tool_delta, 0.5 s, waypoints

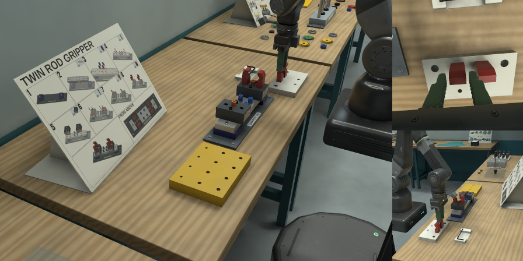R 305 538 1283, 0 100 -1, 46 1 89, 34. Base. Camera 616, 1 53 85, 100 -1 0

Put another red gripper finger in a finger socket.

R500500513500501500500 B500500500
